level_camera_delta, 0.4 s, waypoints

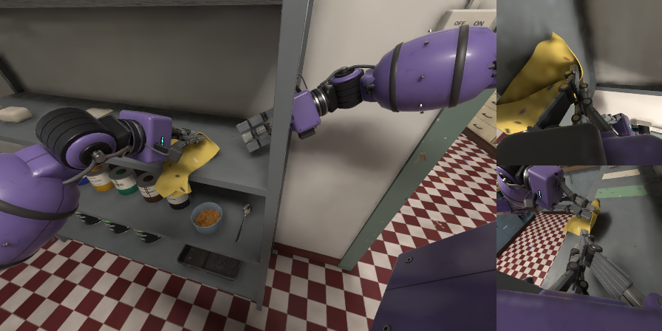R 0 236 409, -89 44 -9, 8 37 93, 0. L -155 246 437, 35 44 83, 17 -90 40, 0. Camera 1231, 0 62 78, 100 0 0

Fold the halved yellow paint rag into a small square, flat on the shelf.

R500500500500500500500 L511500524500497500501
